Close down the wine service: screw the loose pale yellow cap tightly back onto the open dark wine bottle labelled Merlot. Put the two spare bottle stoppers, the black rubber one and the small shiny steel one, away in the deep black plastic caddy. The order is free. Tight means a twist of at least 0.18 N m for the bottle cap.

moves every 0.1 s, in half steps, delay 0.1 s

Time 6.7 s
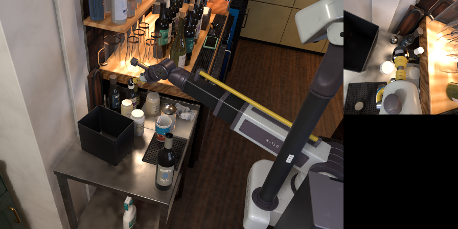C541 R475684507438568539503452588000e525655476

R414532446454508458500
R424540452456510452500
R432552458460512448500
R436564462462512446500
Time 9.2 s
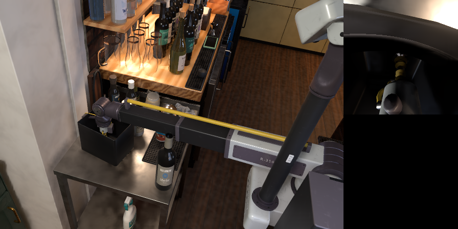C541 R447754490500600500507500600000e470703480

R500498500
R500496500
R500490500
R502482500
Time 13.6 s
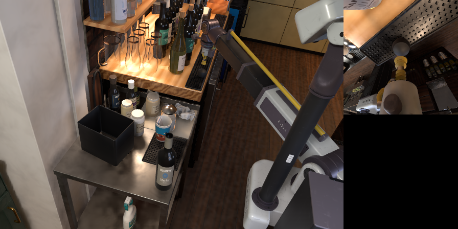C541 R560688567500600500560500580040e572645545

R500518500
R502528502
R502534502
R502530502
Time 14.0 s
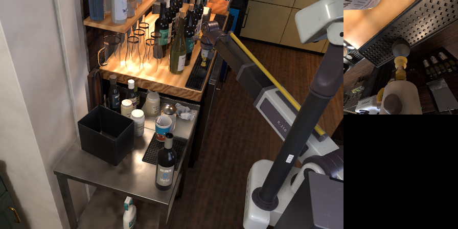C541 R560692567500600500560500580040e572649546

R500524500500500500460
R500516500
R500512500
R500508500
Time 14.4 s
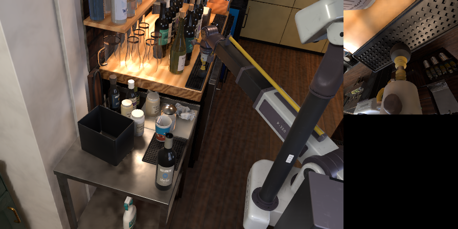C541 R560696567500600500560500580040e572652546

R500506500
R500504500
hold
R500498500
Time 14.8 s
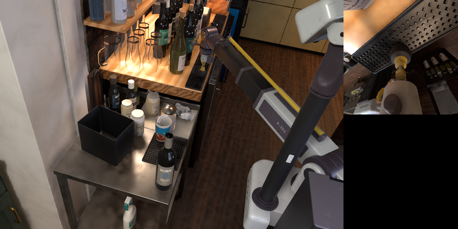C541 R560697567500600500560500580000e572653546

R500490500
R500474500
R500460498
R500456500
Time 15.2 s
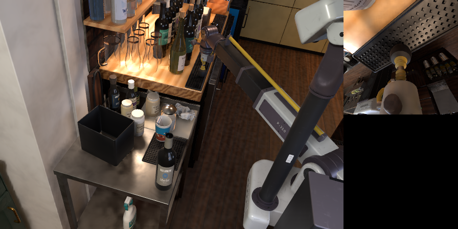C541 R560694567500600500560500580000e572649546

R500462500
R500478500
hold
hold
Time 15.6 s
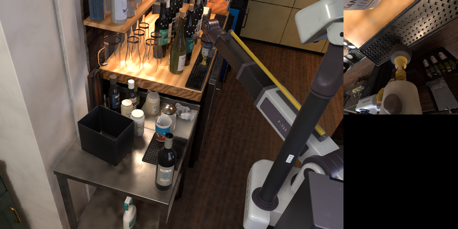C541 R560688567500600500560500580000e572645546

hold
R494494492504498502500
R486488480510496504500
R470480464522492512500
R454476450532488518500
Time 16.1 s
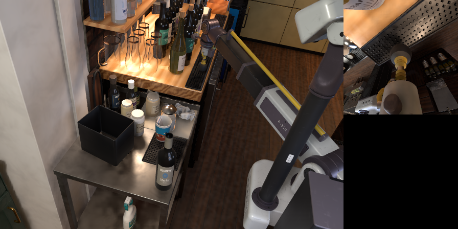C541 R558687565498600505558498581000e571643539

R440476440542484524500
R430478436548482530500
R426484438552482534500
R422490440554480536500
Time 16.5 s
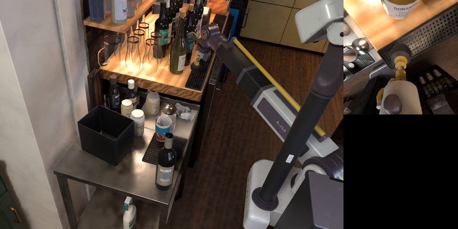C541 R546682553479592532551483584000e570644515

R416494440552480536500
R410496438548480534500
R404498434540478530500
R398500432530478522500
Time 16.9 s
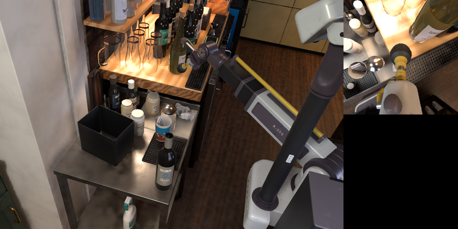C541 R529681541454569555546465582000e566654494

R394500430520476514500
R392502428512476506500
R392502428506476502500
R390502428504478500500
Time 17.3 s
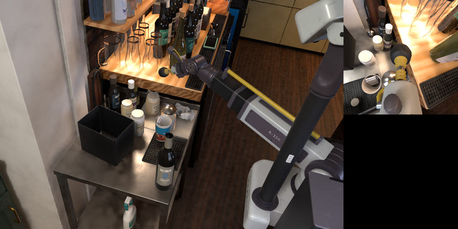C541 R508681527439557555536458583000e554658483

R390504430504478498500
R390506428502478496500
R390510428496478490500
R392512430490478484500
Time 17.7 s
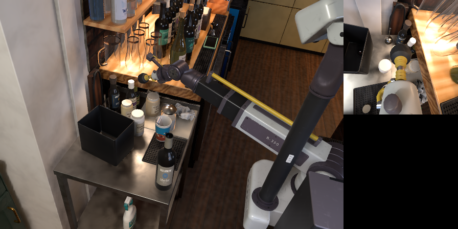C541 R486682512433558547523456587000e536658475

R396516434482478472500
R402520438474478462500
R408526442468478452500
R414534446466480448500
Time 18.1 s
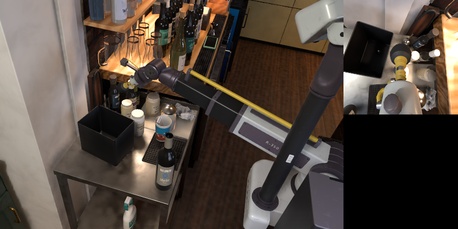C541 R466686499441576528501466594000e512652474

R422546450466482446500
R426560456468482448500
R434576462472484454500
R444588468478488462500
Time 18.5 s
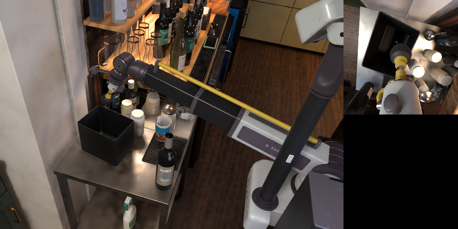C541 R450696489471596503480491598000e483655478

R460596476486492474500
R472602482490494484500
R482602490
R488600492
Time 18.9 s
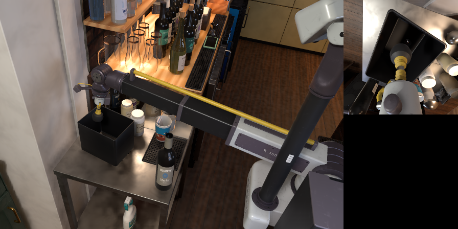C541 R442715485487599492474504597000e471671478

R492594494
R492590494
R492584496
R492578496
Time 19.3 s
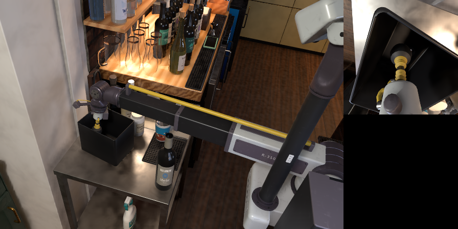C541 R440734484487599492474504597000e469688478

R494568496
R496560496
R496544496
R498532498
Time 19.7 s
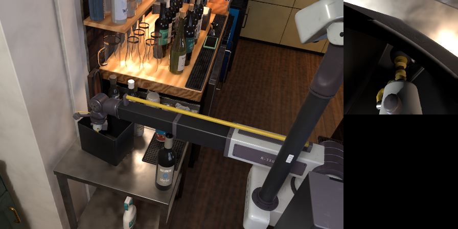C541 R439748483487599492474504597000e468698477

R498518498
R500510500
R500504500
hold
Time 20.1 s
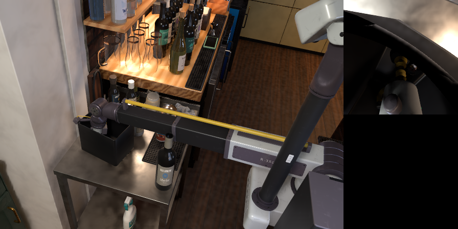C541 R439751483487599492474504597000e468701477

hold
R500498500500500498530
hold
R500496500500500500500
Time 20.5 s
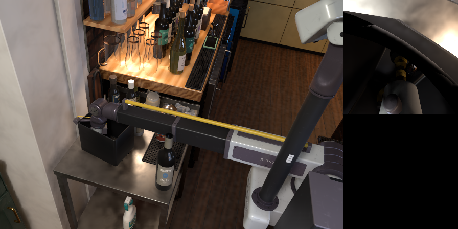C541 R439751483488599492474504597000e467701477

hold
R502490500
R502482502
R504464502
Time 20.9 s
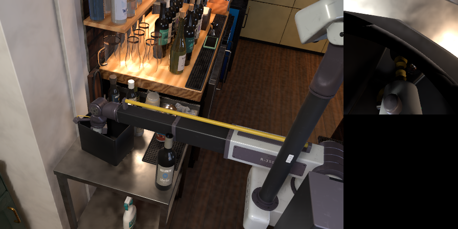C541 R439750483488599492474504597040e468700477

R506444504
R508420504
R510402506
R510390506
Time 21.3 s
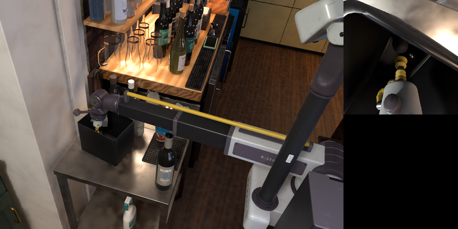C541 R440735484488599492474504597040e469686478

R510384506502498504500
R512380506508494514500
R514380506516492524500
R520386506526490536500
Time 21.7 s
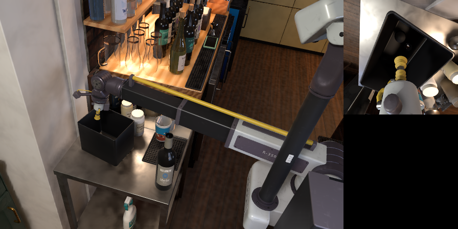C541 R442714485482598495472499596040e473671477

R526392504534488546500
R544410498538488554500
R562430494540490554500
R584458490542492552500
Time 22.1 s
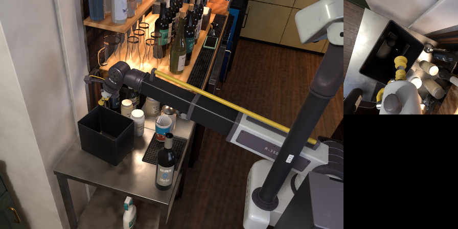C541 R450693485448584517471464589040e498656467

R600482486542494548500
R614508482540494536500
R618528482534492524500
R618546482526492508500
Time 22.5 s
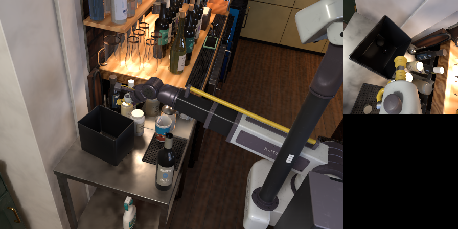C541 R472693482428561533480436574040e530666456

R614560484518492496500
R606572486512492484500
R602582488506492474500
R592584488498492460500
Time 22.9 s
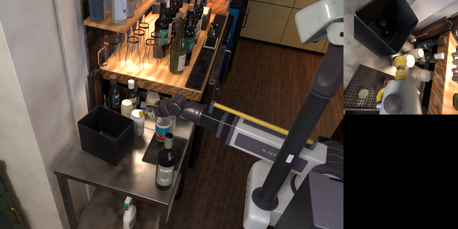C541 R494707479431563535470431566040e550677451

R580582488490490448500
R568578492482490440500
R558574494476490438500
R550574494474490438500
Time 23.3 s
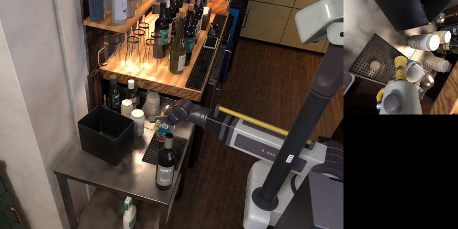C541 R508723477457588523443454569040e551680454

R548580492472488438500
R550588492474486446500
R550592492478486454500
R540576494486488468500
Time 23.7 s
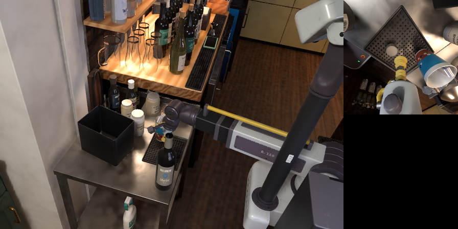C541 R518740476492600504427491567040e544690461

R526550496492492482500
R514524498496496492500
hold
hold
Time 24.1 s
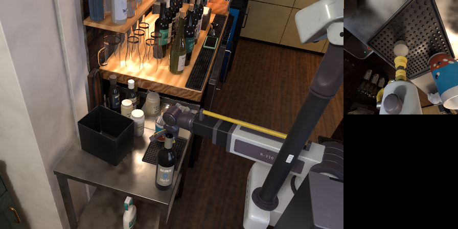C541 R522747475500600500424500565040e543695463

hold
R498508500
R498520500
R498530500
R498532500
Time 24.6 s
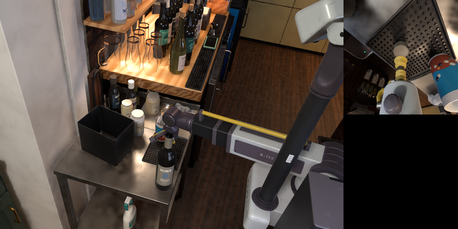C541 R521749475500600500424500565040e543698463

R498530500
R500524500
R500516500
R500512500
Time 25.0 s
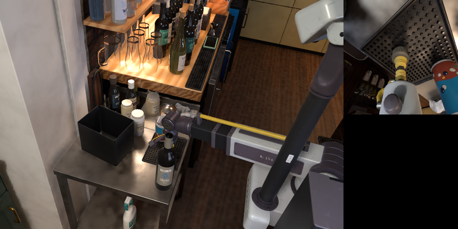C541 R521755475500600500424500565040e542702463

R500510500
hold
hold
R500502500500500500460
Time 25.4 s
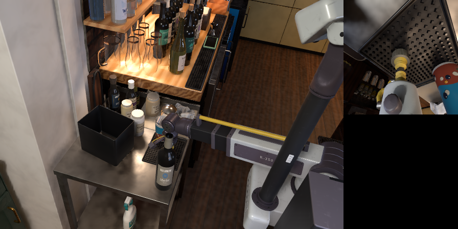C541 R521756475500600500424500565040e542703463

hold
hold
hold
hold
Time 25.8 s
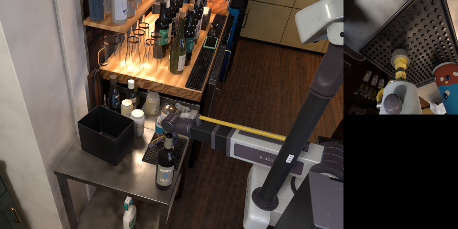C541 R521757475500600500424500565000e542703463

hold
hold
hold
hold
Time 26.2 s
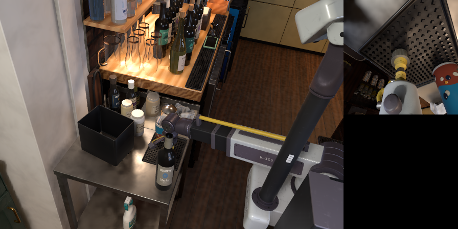C541 R521757475500600500424500565000e542703463

R500494500
R500488500
R502472500
R502460500
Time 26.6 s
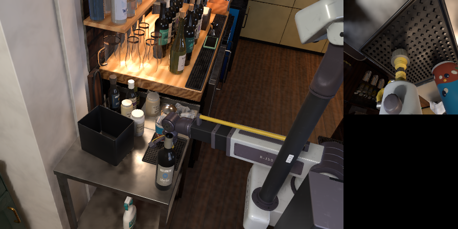C541 R521754475500600500424500565000e542701463

R500456500
R500464500
R500480500
hold
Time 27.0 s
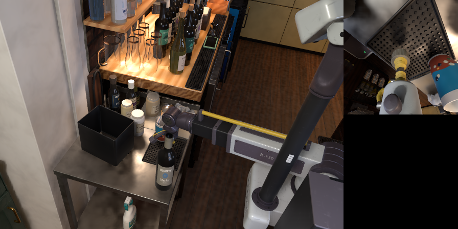C541 R521747475500600500424500565000e543695463

hold
hold
R500486500500494500500
R500470498500486500500
R500444496500474500500
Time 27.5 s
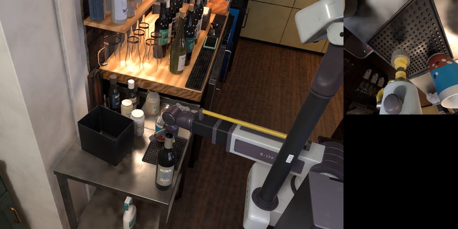C541 R521744475500600500421500561000e543693463

R500422494500462500500
R500394492500450500500
R500378488500442500500
R498372484500438500500
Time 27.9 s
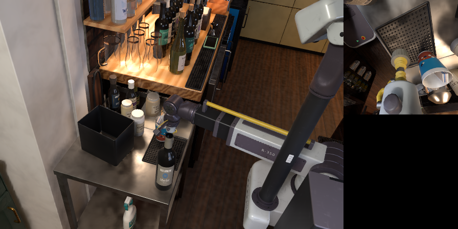C541 R521725474500600501406500534000e543677461

R498372480498436500500
R498370474498434500500
R498374468500434498500
R496382458500434500500
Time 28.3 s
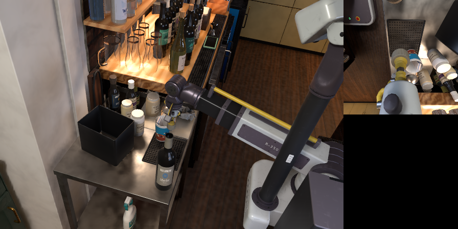C541 R521699469500600500400500490000e543656457

R496388450500432500500
R496400440500432500500
R494414430500432500500
R492440420500432500500
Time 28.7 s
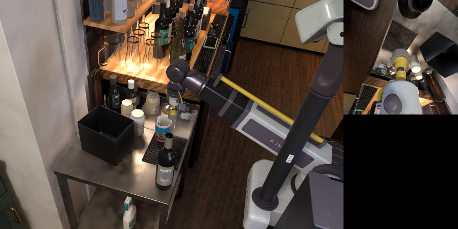C541 R520679457500600501416500446000e542639447

R492464416498434498500
R494490420498440498500
R494504430498450500500
R498512448500464500500
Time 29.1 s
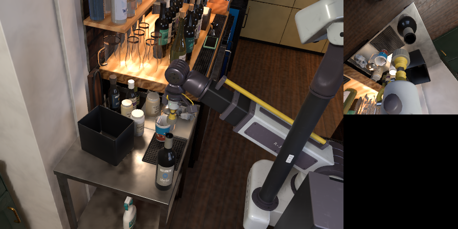C541 R519675441500600500445500417000e541636434

R498510466500476500500
R498506484
hold
hold
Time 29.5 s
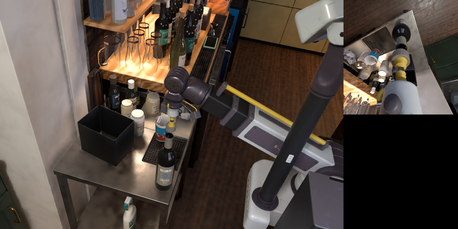C541 R518677437500600500454500411000e541637430

hold
R500506500
R500514500
R498522500500498500500
R498526500
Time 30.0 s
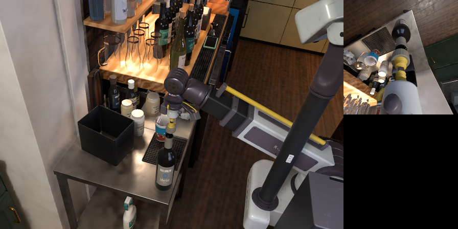C541 R518679437500600500454500411000e541639431

R498524498
R500520498
R500516500
R500516500
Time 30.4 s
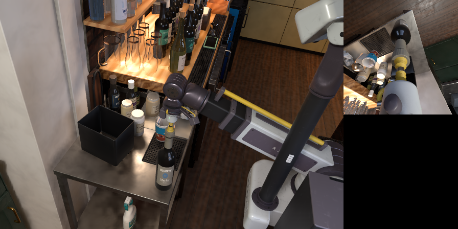C541 R518683437500600500454500411000e541643430

R500518500
R500518500
R500518500
R500516500
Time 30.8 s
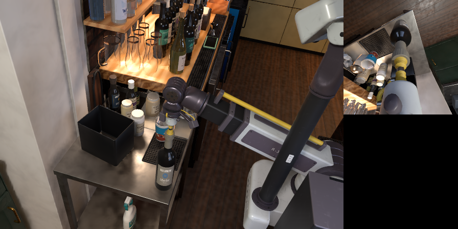C541 R518687437500600500454500411000e541646430

R500514500
R500510500
hold
hold
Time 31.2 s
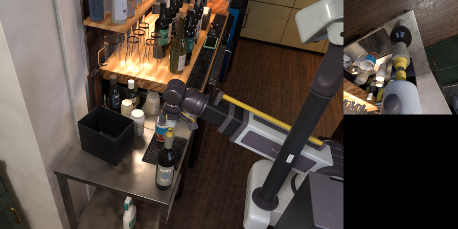C541 R518688437500600500454500411000e541647430

R500506500500524500500
R500508500500550500500
R500508500500576500500
R500510500500594500500
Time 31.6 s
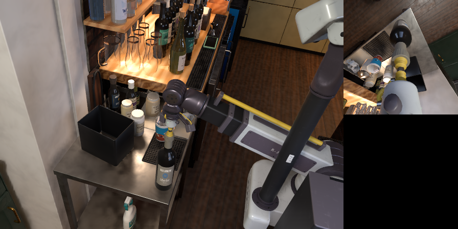C541 R518688437500600500431500428000e541647430

R500512500500606500500
R500512500500612500500
R502514500500616500500
R502514500500616500500
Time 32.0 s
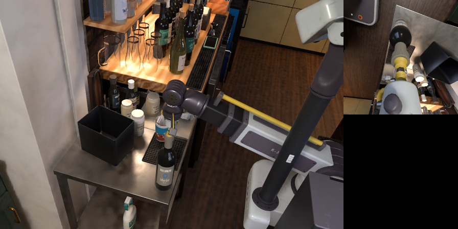C541 R518689437500600500400500494000e541647430

R502516500500616500500
R502518500500616500500
R502518500498616500500
R502518498498616500500
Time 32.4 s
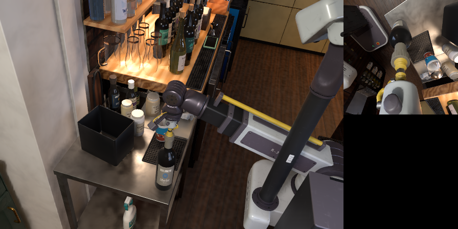C541 R518690437499600500425499566000e541648430

R502518498500616500500
R502518498500616498500
R502518500498616500500
R500518500498616500500
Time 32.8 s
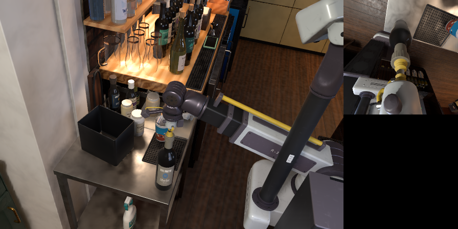C541 R518690437500600500493500600000e541648430

R502520498500616500500
R502520498500616498500
R502522498500616500500
R500522498500616500500
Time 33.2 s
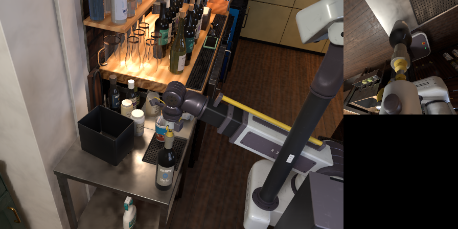C541 R518690437500600500566500575000e541649431

R502522498500616500500
R502522498500614500500
R500522498500610500500
R500522498500604500500
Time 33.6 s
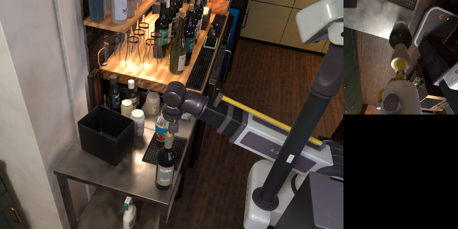C541 R518691437500600500600500508000e541649431

R500522496500594500500
R500522496500584500500
R500520498500572500500
R498520500500562500500
